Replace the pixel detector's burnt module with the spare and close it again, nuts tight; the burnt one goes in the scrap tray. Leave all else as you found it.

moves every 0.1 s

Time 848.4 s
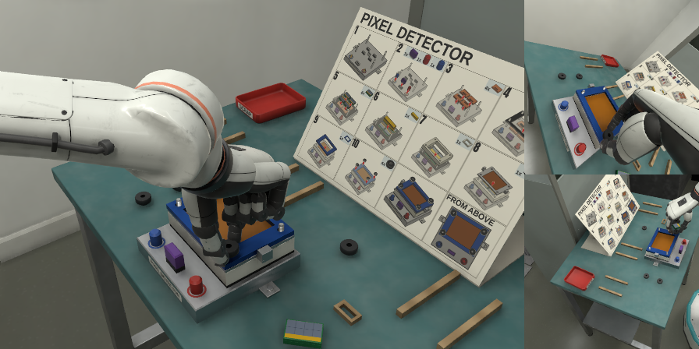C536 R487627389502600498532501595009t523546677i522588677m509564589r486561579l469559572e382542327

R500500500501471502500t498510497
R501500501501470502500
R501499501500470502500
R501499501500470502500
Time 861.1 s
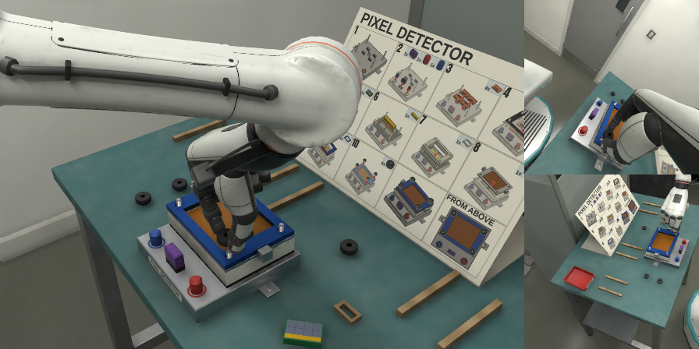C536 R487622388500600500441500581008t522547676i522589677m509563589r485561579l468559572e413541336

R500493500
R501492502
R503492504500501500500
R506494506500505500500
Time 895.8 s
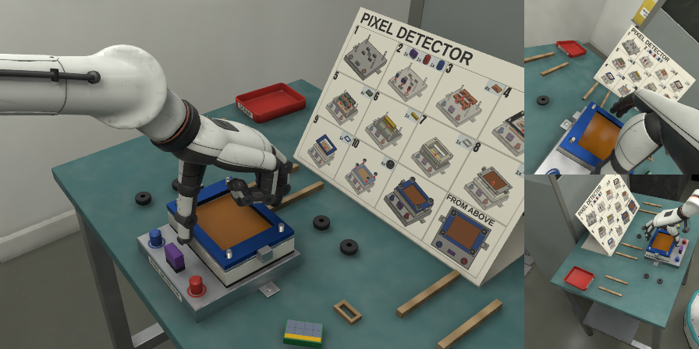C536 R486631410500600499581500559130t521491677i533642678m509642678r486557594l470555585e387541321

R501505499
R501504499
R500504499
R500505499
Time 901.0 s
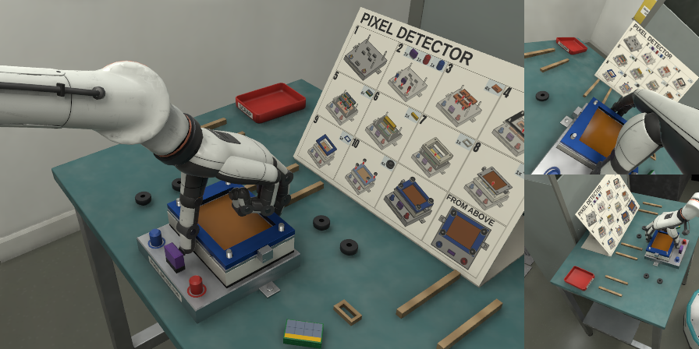C536 R487635410500600500581500559128t522491677i534641678m509640678r486557591l469557579e388541321

Rl500500502
Rt500504500i500494500m500495500r500500502l501499505
Rt500504500
Rt500499500i500495500m500495500
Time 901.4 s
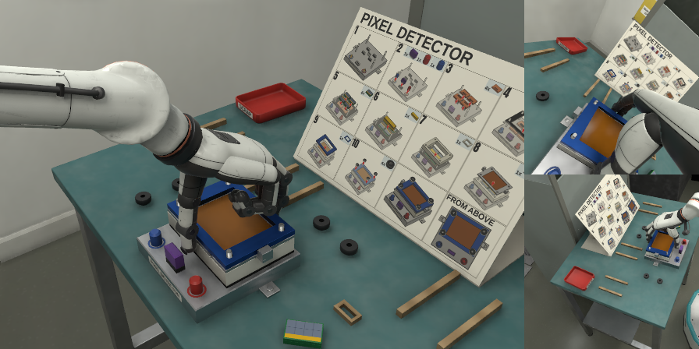C536 R486635410500600499581500559120t522494677i534635678m509636678r486557594l470556584e388541321

Ri500495500m500495500
Ri500495500m500495500
Ri500499500m500495500
Rt500503500i500498500m500499500
Rt500513502i499494501m500495500r500501497l500500498
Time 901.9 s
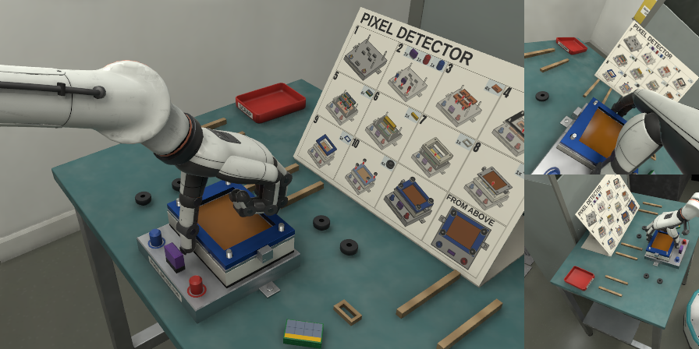C536 R487635410500600499581500559119t521492677i534632678m509632678r486557594l470556584e388541322

Rt500521503i499489501m500490500r500500496l501500496
Rt500523503i499487501m500488499r500500496
Rt500523502m500488499r500500496l501501496
Ri499487501r500500496l501501496
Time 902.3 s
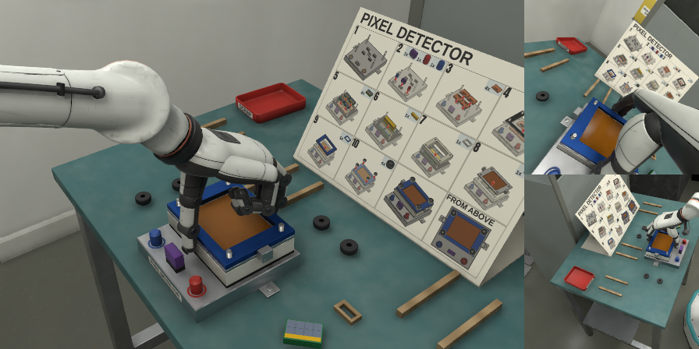C536 R487635410500600499581500559115t521495677i534631678m509631678r486557589l470556581e388541322

Rr500501496
Rr500501496l500501497
hold
Rr500501496l500501497
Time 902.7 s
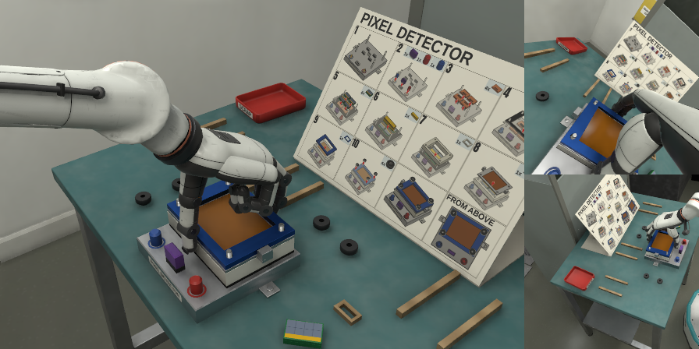C536 R487635410500600500581500559114t521495677i534631678m509631678r486558584l470558576e388541321

hold
Rr500501497l500501498
R500498499
R500497499r499502498l500501499
R500496500
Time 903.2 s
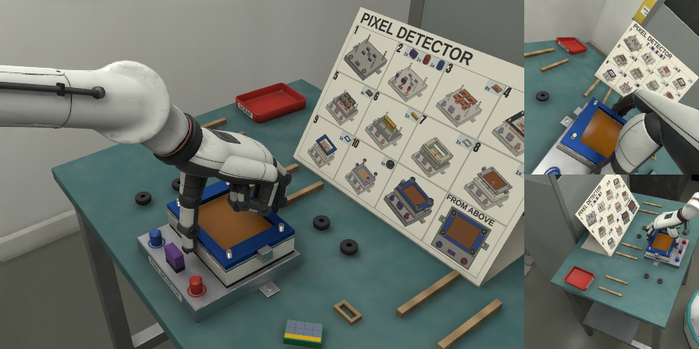C536 R487635410500600499581500559114t521495677i534631678m509631678r486559580l469559573e388541321

R499495500
R499494499
R499493499
R500493500
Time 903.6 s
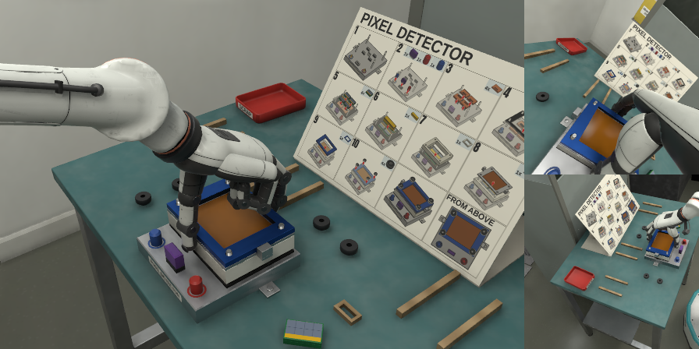C536 R486634410500600499581500559114t521496677i534631678m509631678r486560580l469559572e387541321

R500493500
R499494500
R499494500
R499495499
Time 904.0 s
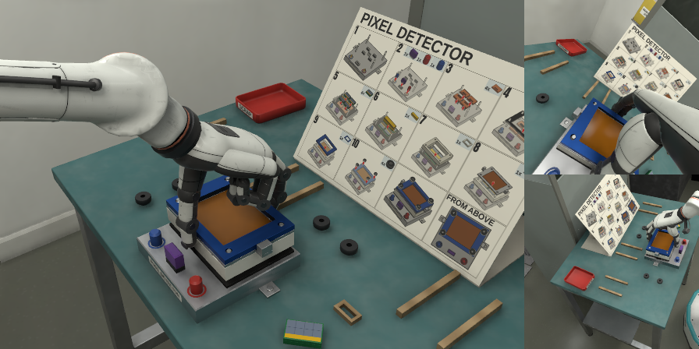C536 R486633410500600499581500559114t521496677i534631678m509631678r486560580l469559572e387541321

hold
hold
R499497499
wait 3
R500496499
R500495499
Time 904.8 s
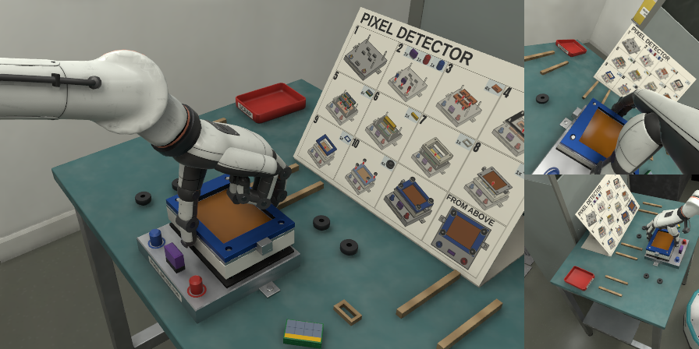C536 R486632410500600499581500559114t521496677i534631678m509631678r486560580l469559572e387541321

R500494499
R500494500
R500494500
R501493500
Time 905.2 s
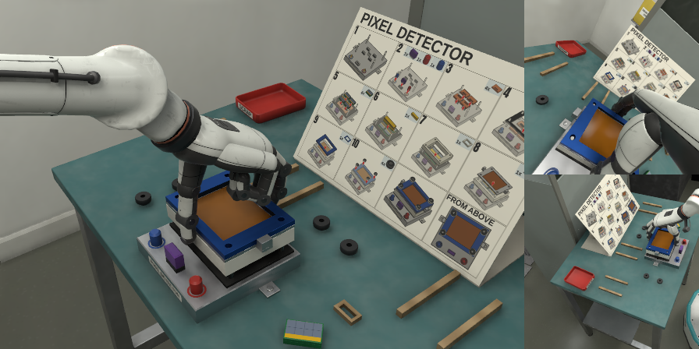C536 R486631410500600499581500559114t521496677i534631678m509631678r486560580l469559572e387542321

R501491499
R500491499
R500489500
R500490500
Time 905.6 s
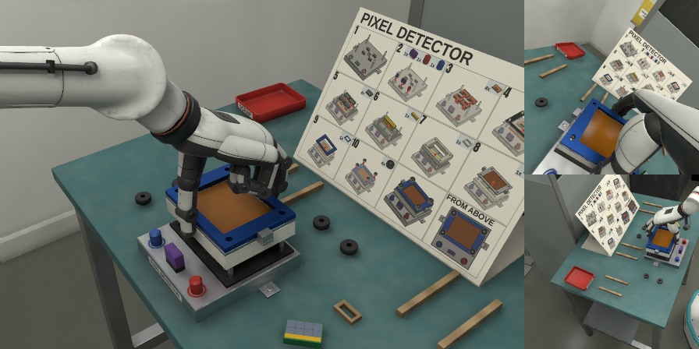C536 R487627410500600500581500559114t521495677i534631678m509631678r486560580l469559572e386542320

R500491500
R500492500
R500491500
R499491499
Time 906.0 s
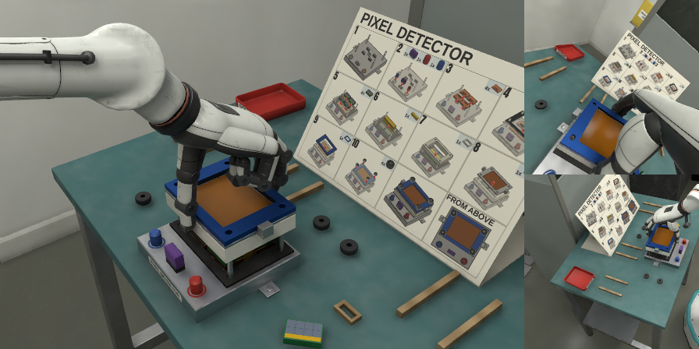C536 R487625410500600500581500559114t521495677i534631678m509631678r486560580l469559572e386542320

R499492499
R499493500
R499493500
R500492499
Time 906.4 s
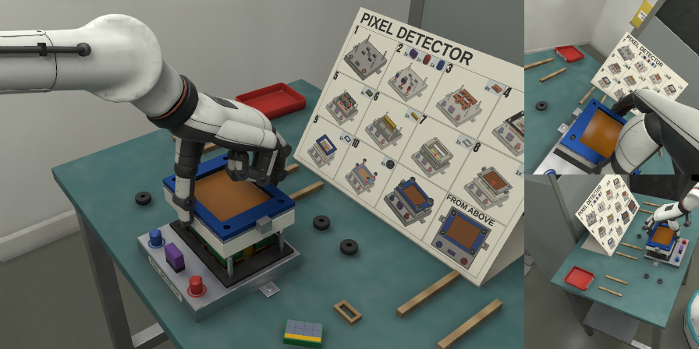C536 R486622410500600499581500559114t521495677i534631678m509631678r486560580l469559572e385542319

R500492499
R499492500
R499492500
R499492500
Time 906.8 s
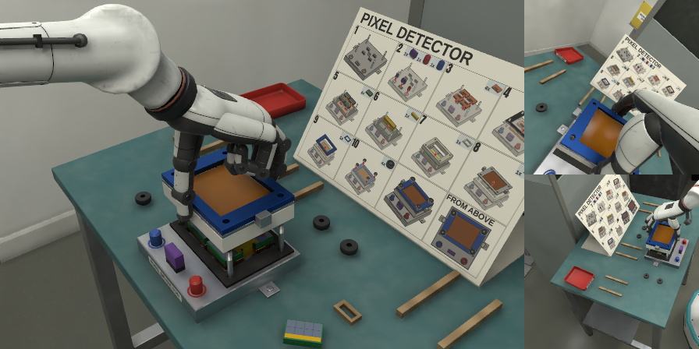C536 R486620410500600500581500559114t521495677i534631678m509631678r486560580l469559572e385542319

R500493500
R500492500
R500492499t501521502i500487500m499487499r500501499
R500492499
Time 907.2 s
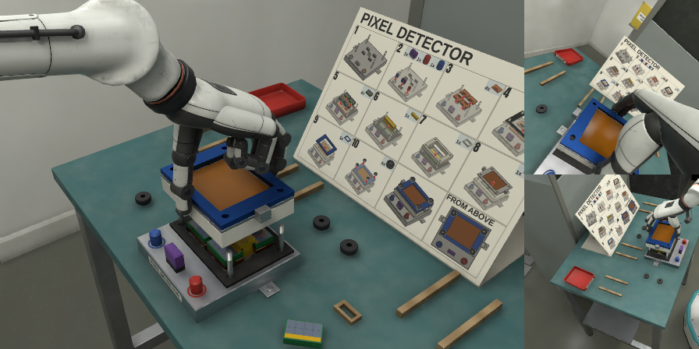C536 R486618410500600499581500559114t521495677i534630678m509630678r486561579l469559572e385542319

R500493499
hold
hold
R500498500t500523503i500489501m499489500
hold
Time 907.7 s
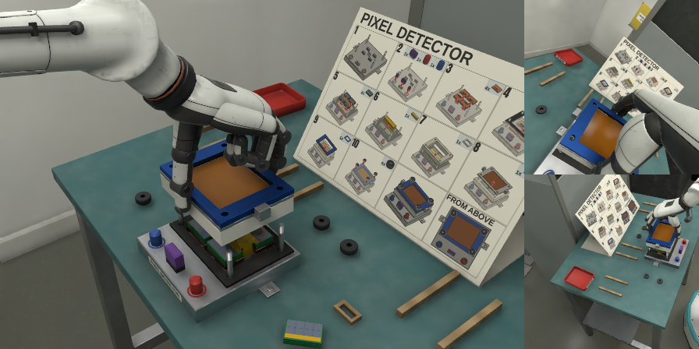C536 R486617410500600499581500559114t521494677i534630678m509630678r486561579l469559572e385542319

hold
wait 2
R499498503
R499498506
R499498508
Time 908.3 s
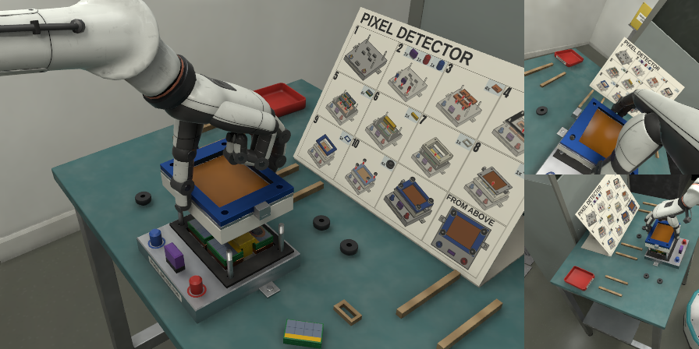C536 R486617411500600499581500559114t521495677i534630678m509631678r486561579l469559572e386542319

R499497509
R498497511
R498497512
R497498513
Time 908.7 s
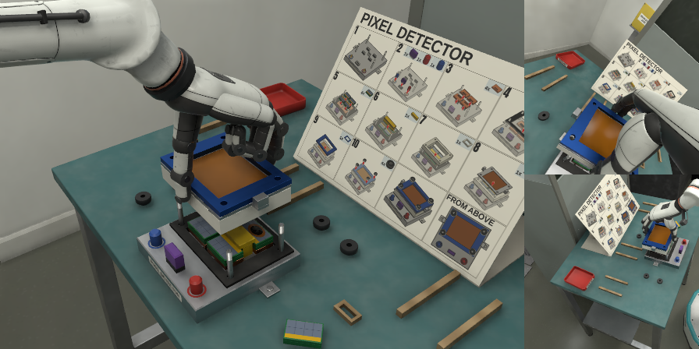C536 R485617416500600499581501559114t521495677i534630678m509631678r486561579l469559572e388541320

R496499514
R496498515
R497497516
R497497518
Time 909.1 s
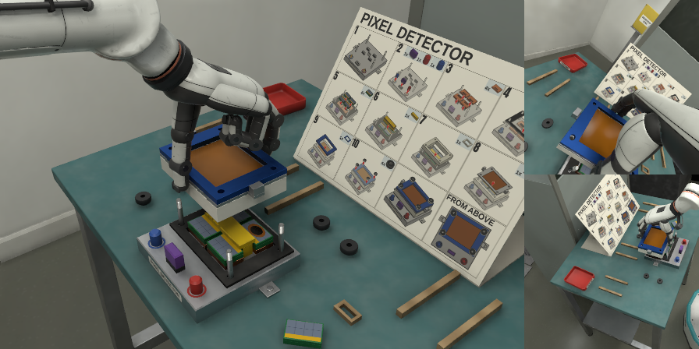C536 R484617422500600499581501559114t521495677i534630678m508631678r486561579l469559572e392541323

R496498519
R496498520
R497499520
R497498520
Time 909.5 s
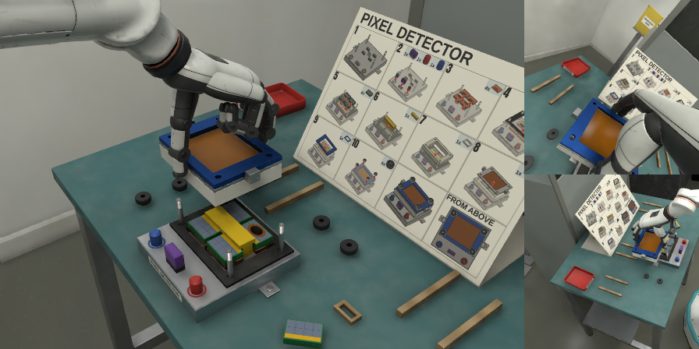C536 R482617432500600499581501559114t521495677i534630678m508631678r486561579l469559572e396540327

R496498520
R495497521
R495497522
R495496522
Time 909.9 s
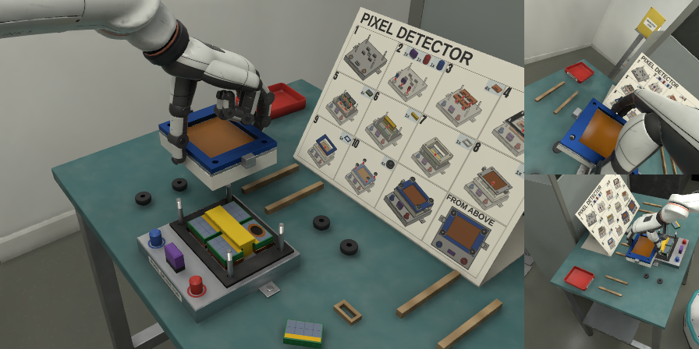C536 R480617442500600499581501559114t521495677i534630678m508631678r486561579l469559572e400540333

R496497522
R495497523
R495498523
R495497522
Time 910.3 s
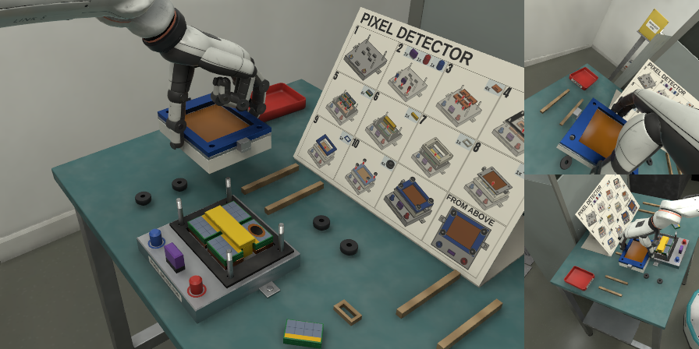C536 R478617453500600499581501559114t521495677i534630678m508631678r486561579l469559572e404540339

R496497522
R496497523
R496498523
R496498523
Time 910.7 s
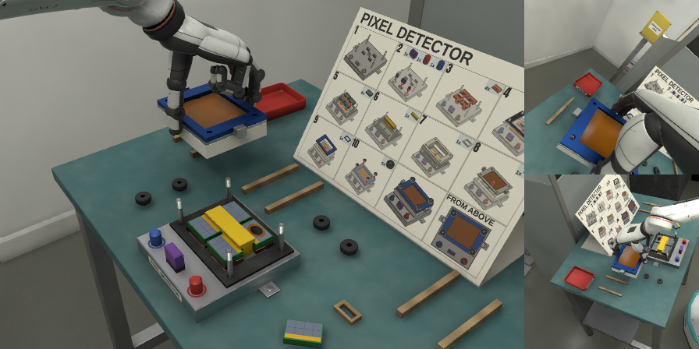C536 R477618463500600499581501559114t521495677i534630678m508631678r486561579l469559572e408541347

R496498524
R496497523
R496496522
R496496522
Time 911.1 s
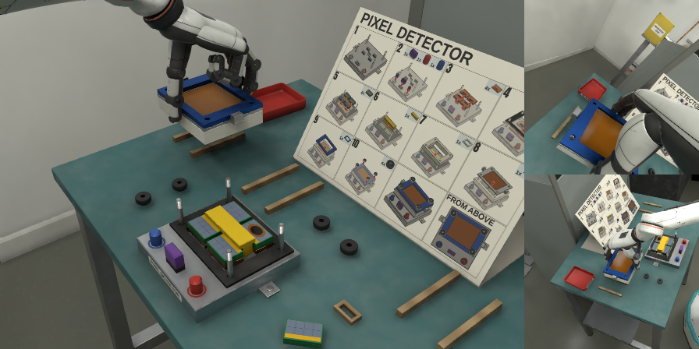C536 R475618474500600499581501559114t521495677i534630678m508631678r486561579l469559572e410543356

R495497522t499522502i499488501m500488499
R495498521
R495499521
R496502519
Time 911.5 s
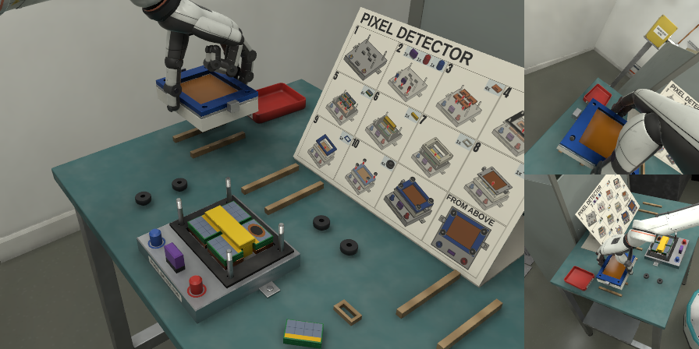C536 R473618484500600499581501559114t521495677i534630678m509630678r486561579l469559572e412546364

R498504517
R499508514
R498512511
R499514507
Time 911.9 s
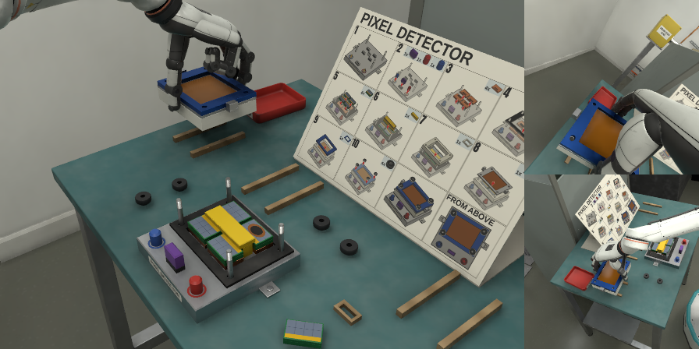C536 R472623491500600499581501559114t521495677i534630678m509630678r486561579l469559572e414549370

R500514503
R500513499
R500512498t501522502
R500511498
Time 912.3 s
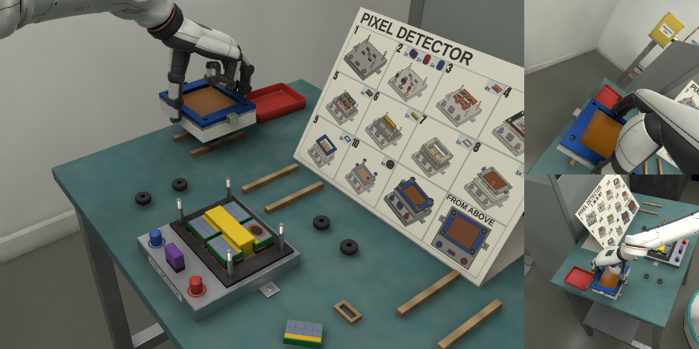C536 R472630492500600499581501559114t521495677i534630678m509630678r486561579l469559572e414550372

R500510498
R500508498
R500507498
R500506498
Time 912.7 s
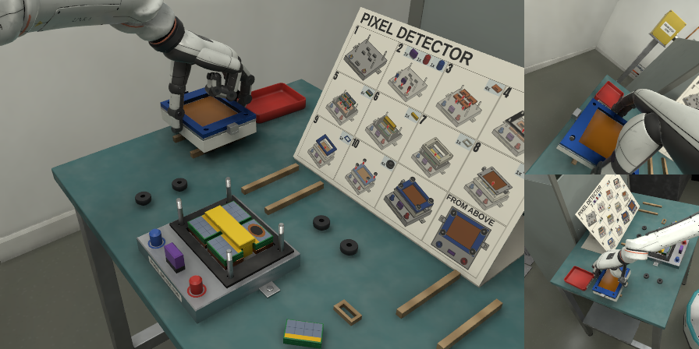C536 R472635492500600499581500559114t521495677i534630678m509630678r486561579l469559572e414550372

R501505498
R501501498
hold
hold
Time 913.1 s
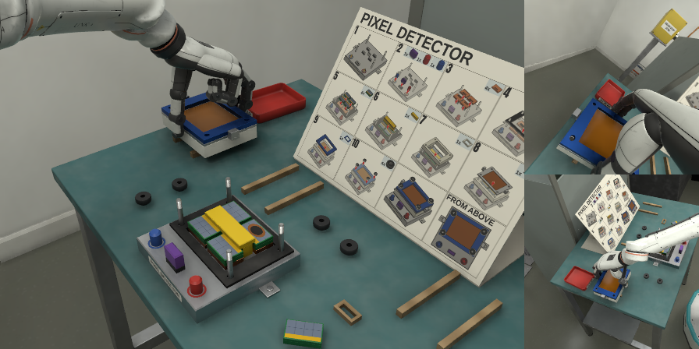C536 R472638492500600499581500559114t521495677i534630678m509630678r486561579l469559572e414551372

hold
hold
hold
R500496498
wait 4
R499498498
hold
R500499499
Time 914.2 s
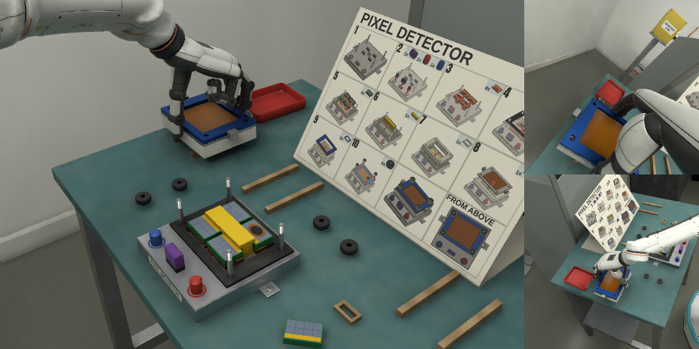C536 R471638492500600499581500559114t521495677i534630678m509630678r486561579l469559572e414550372

R500499499
R500499498t502522502
R500499498
hold
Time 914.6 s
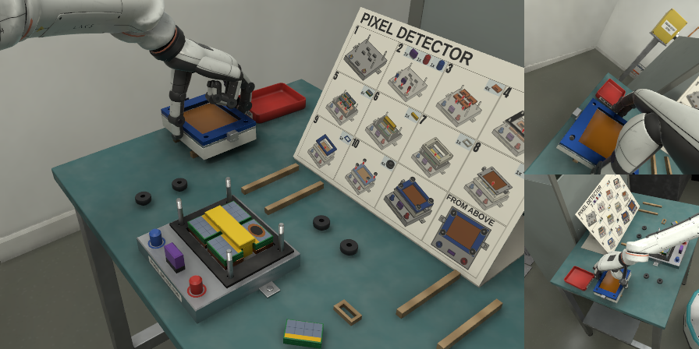C536 R472639492500600499581500559114t522495677i534630678m509630678r486561579l469559572e414551372

hold
R500498499
hold
R500499498
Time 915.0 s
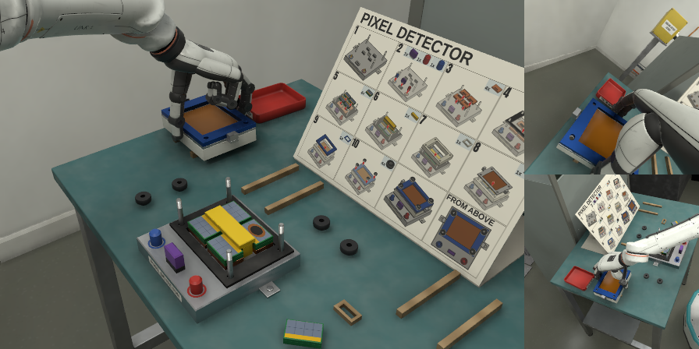C536 R472639492500600499581500559114t522495677i534630678m509630678r486561579l469559572e414551373

hold
R501498498
R501498499
R500499499
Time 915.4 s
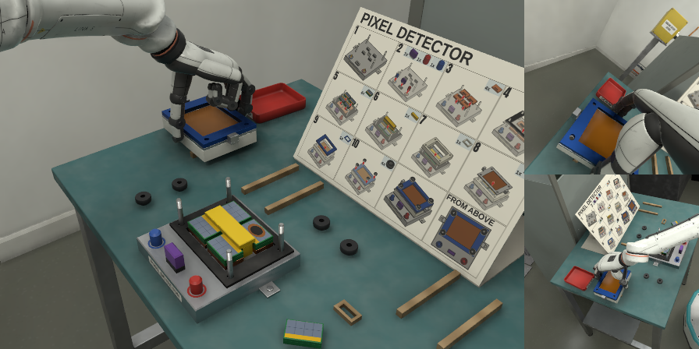C536 R472640491500600499581500559114t522495677i534630678m509630678r486561579l469559572e415551373

Rt499522502
R500498498
R500499499
hold
R500500499
R501500498
R500497499
R500497499
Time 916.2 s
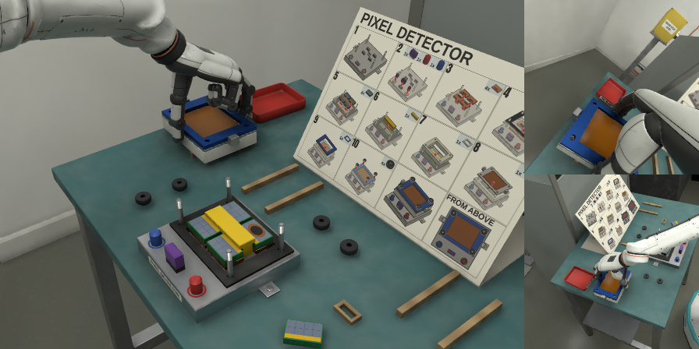C536 R472640492500600500581500559114t521495677i534630678m509630678r486561579l469559572e415551373

hold
hold
hold
hold
R500497498
hold
hold
hold
hold
hold
R500498498
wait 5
R500500499t500511502i499494500m500494500
Rt501500500i500499500m500499500
Rt500499500i500501500m500501500
Rt500499500i500502500m500502500
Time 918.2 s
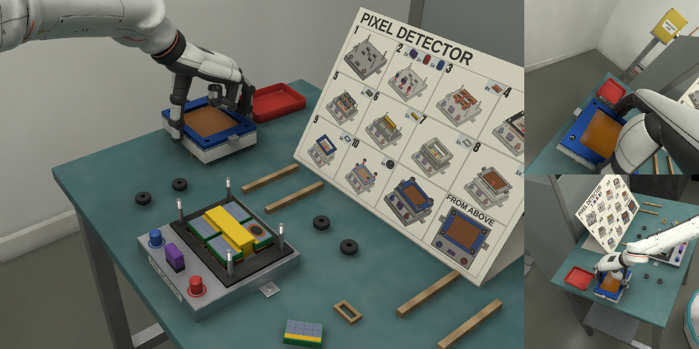C536 R472640491500600500581500559117t521492677i534631678m509631678r486561579l469559572e415551373

Rt500499500i500502500m500502500
Rt500498500i500503500m500503500
Rt500494499i500511500m500511500r500498505l501497503
Rt500495499m500511500l501496505
Rt500499500i500506500r500498510l501498507
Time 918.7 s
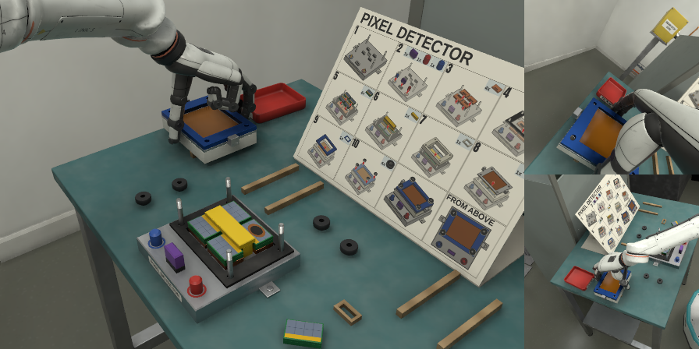C536 R472641491500600499581500559135t521486676i534643678m509642678r486559583l469556575e415551373

Rt500502501l500499505
Rr500499506
Rr500500503l500500502
Rr500500503l501500502
Rr500500502l501500502
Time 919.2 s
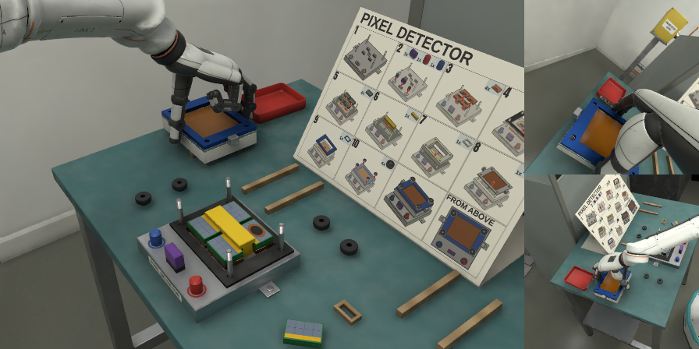C536 R472641491500600499581500559134t521488676i534644678m509644678r486557593l470555582e415551373

Rl501500503
R500495498
R500489498
R500482498
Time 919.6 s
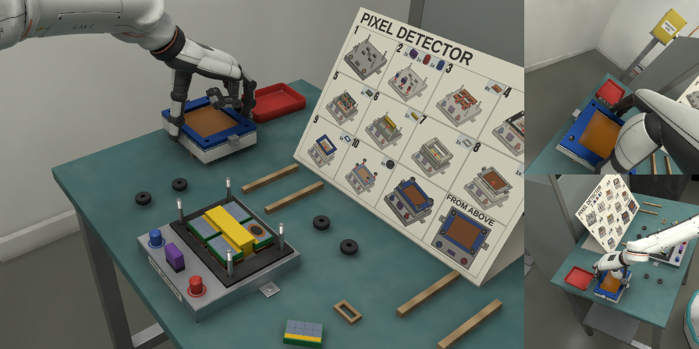C536 R472638491500600500581500559134t521488676i534644678m509644678r486557594l470556585e414550372

R500476499
R500472500
R499472500
R500476500
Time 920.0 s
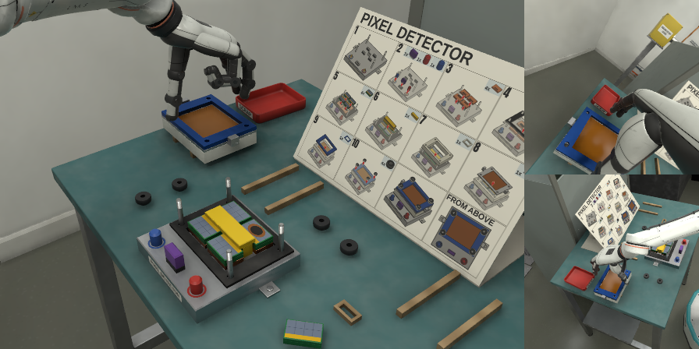C536 R471626492500600500581500559134t521488676i534644678m509644678r486557594l470556585e414550370

R501480499
R501487499
hold
hold
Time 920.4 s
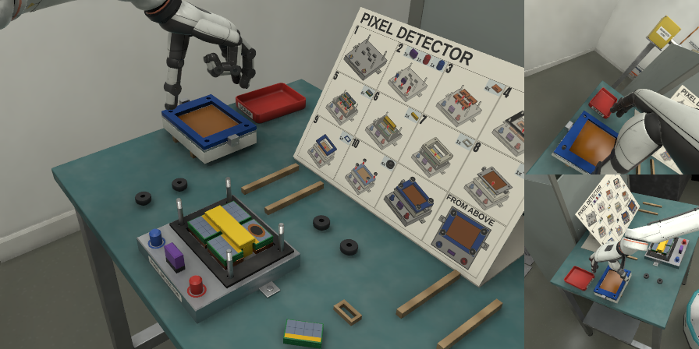C536 R472622492500600499581500559134t521488676i534644678m509644678r486557594l470556585e414549370

hold
hold
R500494498
R500489498t500501501
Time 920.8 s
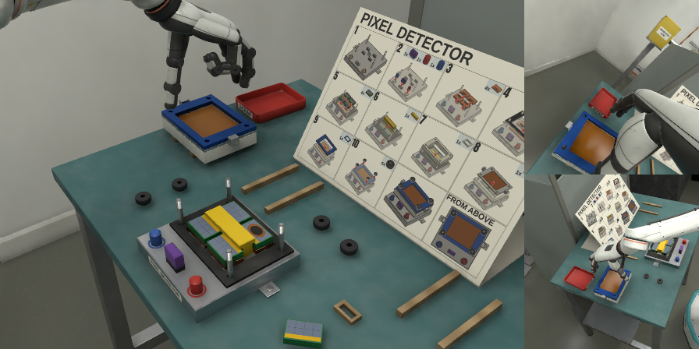C536 R472622492500600499581501559134t521488676i534644678m509644678r486557594l470556585e414549370

R500485499m500499500
R501484499
R501483496
R501483493
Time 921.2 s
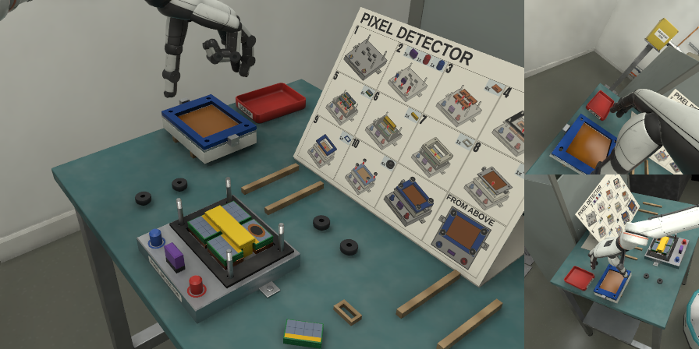C536 R472615491500600499581500559133t521489677i534644678m509643678r486557594l470556585e414549370

R502484487500499500500t500505501i500498500m500498500r500500499l500500499
R504488482500497500500t500501500i500499500m500499500r500500501l500500501
R505493477500493500500l500500501
R505496474500488500500i500501500
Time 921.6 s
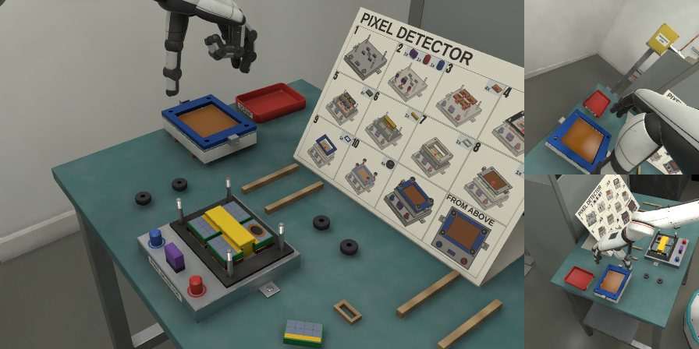C536 R473610484500600499577500564130t521491677i534643678m509642678r486557594l470555585e412546363

R504497472500485500500i500499500
R504498471500485501500i500499500r500500499l500500499
R504499471500484501500
R504500471500484501500i500501500
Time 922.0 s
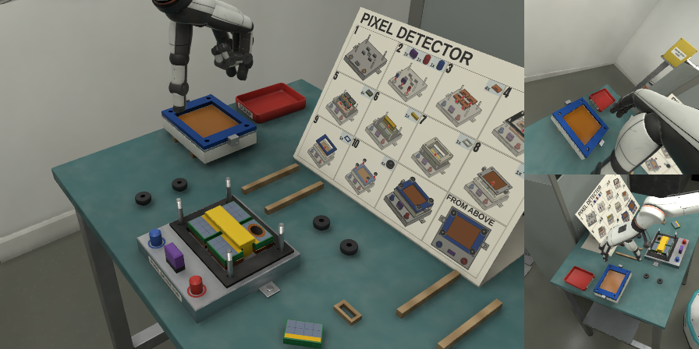C536 R475610471500600499557500582130t521491677i534642678m509642678r486557594l470555584e411542351

R504499470500484501500t500505501i500499500m500498500r500500499
R504498470500483500500t500501500i500499500m500499500r500500501
R505499469500483500500t500506501i500498500m500497500r500500499
R506500469499483501500t500498500i500501500m501500500r500500501
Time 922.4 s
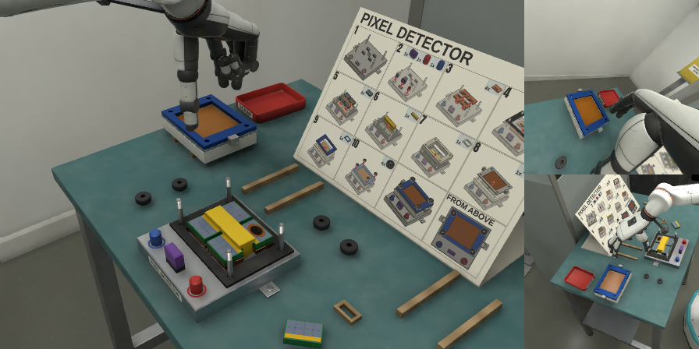C536 R477610458501600500534500594124t521495677i534640678m509640678r486557593l470555584e408541343

R507499469499483501500i500500499m500501500
R507498470499483501500i500501500m500501500
R506499469499483501500t500506501i500498501m500497500r500500499
R505500469499483502500t500500499i500499500m500499500r500500499
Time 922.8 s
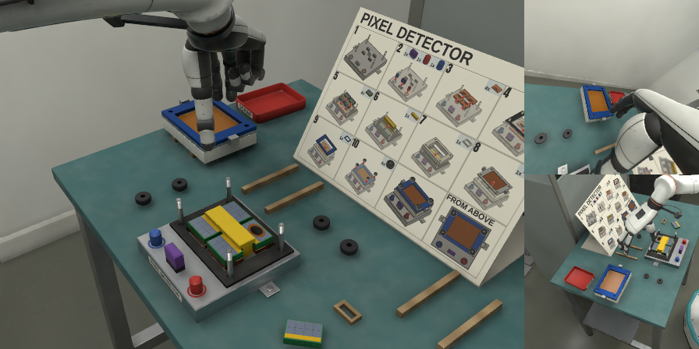C536 R480610446502600500511500599126t521493678i534641678m509640678r486557594l470555584e408540340

R505500470499483502500t500502500i500497500m500498500
R506501470499483501500t500509501i500494500m500494500r500500496l501501496
R505502470498484501500t500499500i500501500m500501500r500500501l501500500
R504501470498484501500t500496499r500500502l500500502
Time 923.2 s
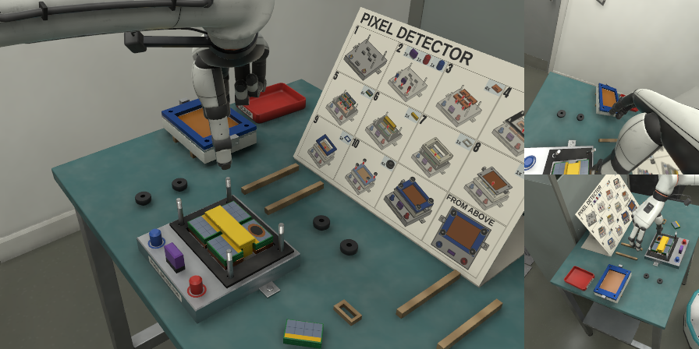C536 R482610434501600501486500599116t521499678i534637679m509636678r486557592l470556582e409540339

R504500471498485501500
R504499473498486502500t500497500i500501500m500500499
R503499476498487502500t500505501i500498500m500497500r500500499l500500499
R503499478498487501500t500501500i500499500m500499500r499500500l501500500
